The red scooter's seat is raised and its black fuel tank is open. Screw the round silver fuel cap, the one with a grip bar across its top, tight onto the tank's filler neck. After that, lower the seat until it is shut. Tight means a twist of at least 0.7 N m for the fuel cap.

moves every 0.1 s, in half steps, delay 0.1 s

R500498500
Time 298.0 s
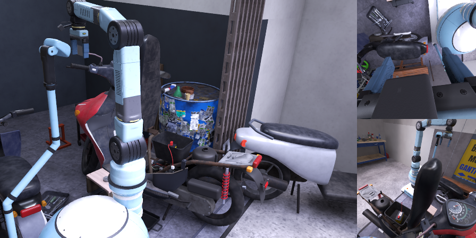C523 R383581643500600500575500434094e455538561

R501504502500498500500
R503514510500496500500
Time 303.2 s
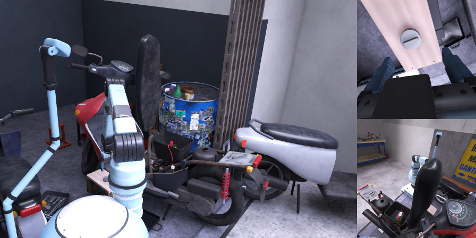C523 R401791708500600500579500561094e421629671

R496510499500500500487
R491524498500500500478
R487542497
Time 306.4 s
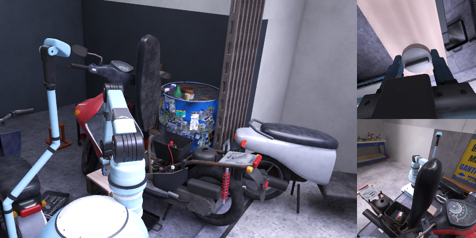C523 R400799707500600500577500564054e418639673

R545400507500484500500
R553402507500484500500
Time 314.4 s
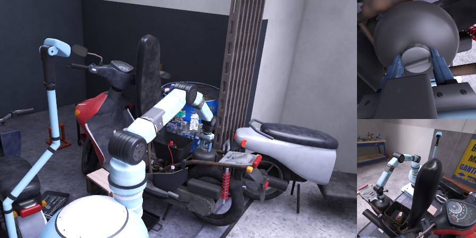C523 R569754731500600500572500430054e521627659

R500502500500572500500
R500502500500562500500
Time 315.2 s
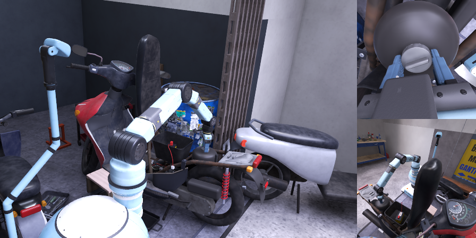C523 R569755731500600500513500401054e515627663

R500496500500500500500
hold
hold
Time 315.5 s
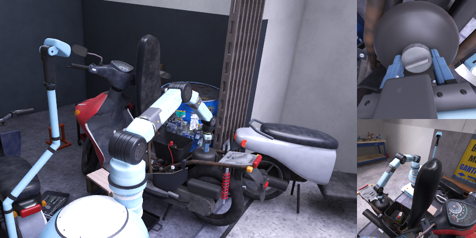C523 R569755731499600500512500401054e515627663

hold
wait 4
R500496500500500500514
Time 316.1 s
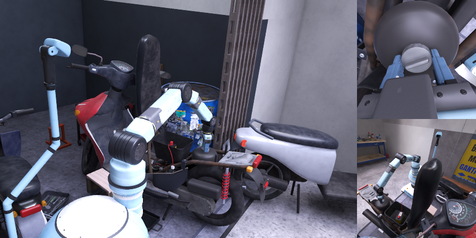C523 R569755731499600500512500401054e515627662

hold
hold
hold
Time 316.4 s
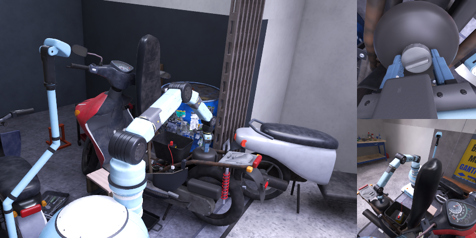C523 R569755731500600500512500401058e515627663

R498496499500500500523
R498492499500504500500
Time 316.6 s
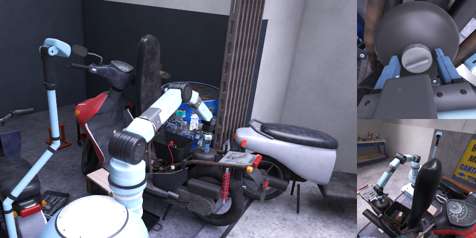C523 R570755731499600500512500401068e515627663

R499484498500508500517
R498464499
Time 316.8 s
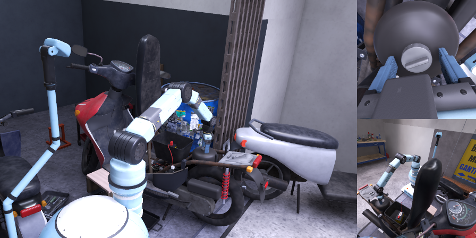C523 R569754731499600500511500401086e515627663

R494444500501502498500
R486422502503498495500
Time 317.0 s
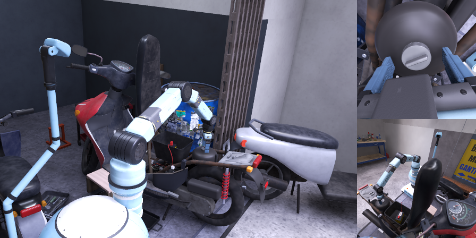C523 R569751731499600500509500400094e514625662

R476408502505494495500
R468398502504490493500
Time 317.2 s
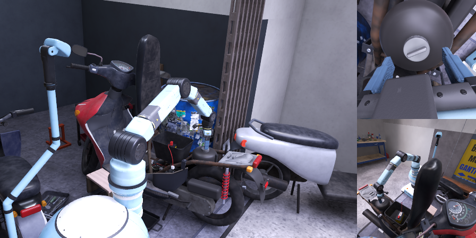C523 R568744732501600501509501400094e512618661

R460396504506488492500
R454394506508486492500
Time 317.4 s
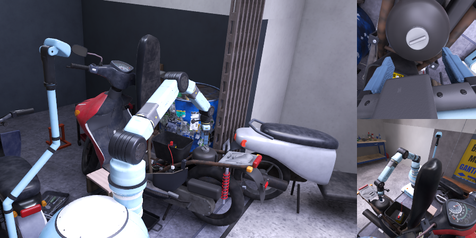C523 R565733732504600503513503401094e508609659

R454394506508486490500
R451394509508486490500
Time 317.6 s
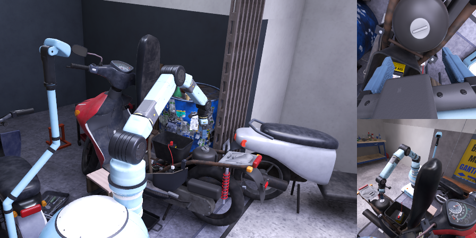C523 R560722733506600507518505402094e503600655

R453396508508486492500
R452396506506486492500
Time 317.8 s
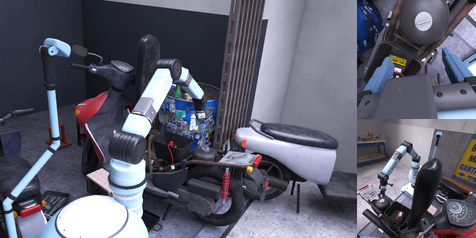C523 R555711734510599510523507403094e497591652

R451396509506488490500
R449396509508488490500
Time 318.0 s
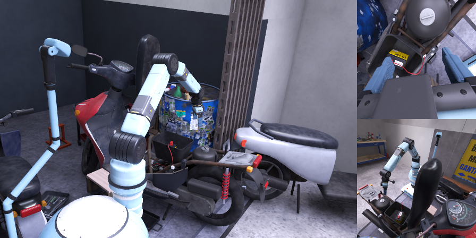C523 R550701734512598513529509405094e492583647

R449396509508486490500
R451396509508486490500
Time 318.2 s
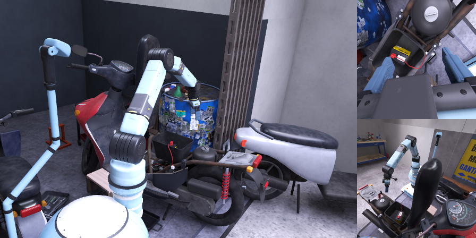C523 R544690736516597517533511406094e486577643

R449396511508486492500
R447398512508486492500
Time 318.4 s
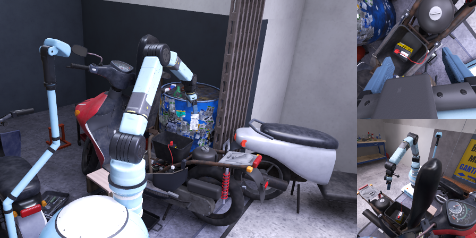C523 R539679737518596521539512409094e481571638

R445398512508488490500
R444398515508488490500
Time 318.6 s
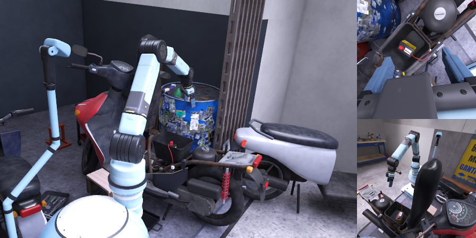C523 R534668738520595525544514411094e477566633

R444398515508486490500
R444400515508486490500
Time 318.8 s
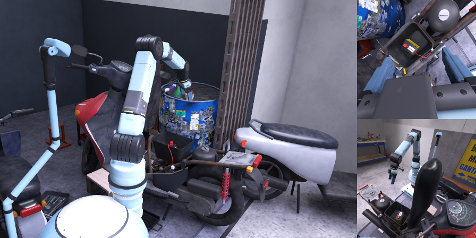C523 R528657739523593528548514414094e472562628

R444400515508486492500
R442402517508486492500
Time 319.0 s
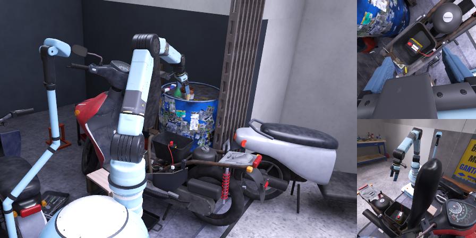C523 R522647741525591532553515417094e469558624

R441402518508486490500
R437404521508488490500
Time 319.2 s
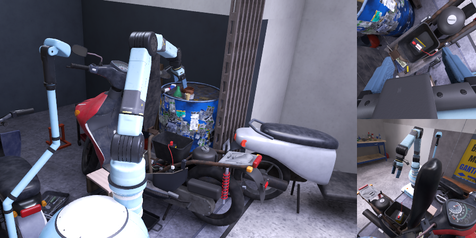C523 R516636743525590536558516420094e466555620

R439404520508488490500
R436406523508486492500
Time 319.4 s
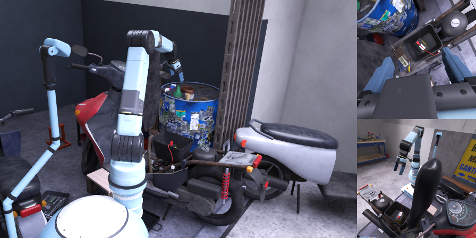C523 R509626745527588540563515424094e463554617

R436404523508486492500
R432408526508486490500
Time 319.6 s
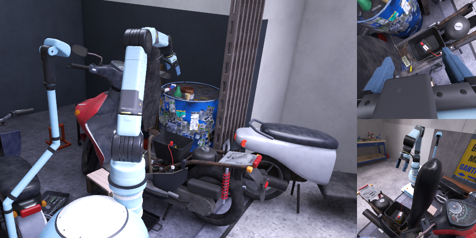C523 R502616747528585544567515427094e461552614

R431410528508486490500
R429414529508486490500
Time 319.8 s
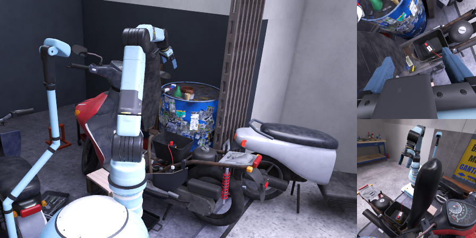C523 R495607750529583548571515431094e459552613

R428416531508488492500
R424418534508488492500
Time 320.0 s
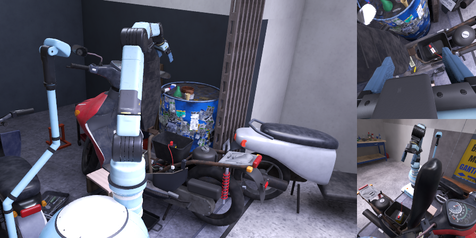C523 R488597753529581551575514435094e457552613

R423422539510486489500
R420428542510486489500
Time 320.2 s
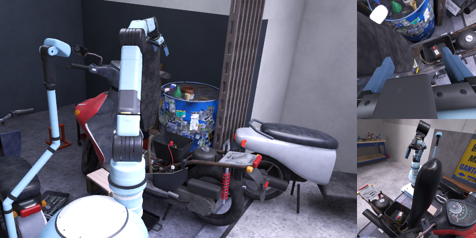C523 R480589757529578555578513439094e454552615

R417434545508486492500
R414442549506490492500
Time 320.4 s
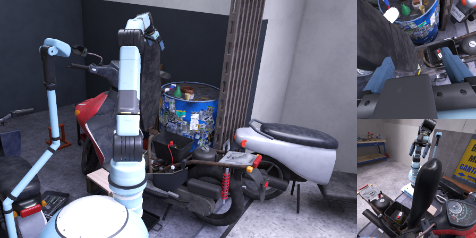C523 R471581761529575559582512444094e452554617

R413450554507492494500
R417462553505494497500
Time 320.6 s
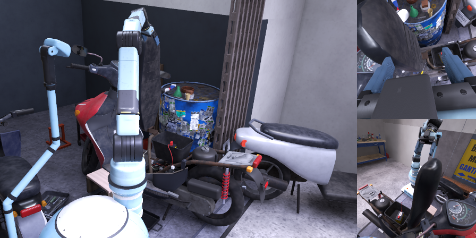C523 R462575767529573562584511447094e449557622

R428470548
R444482538
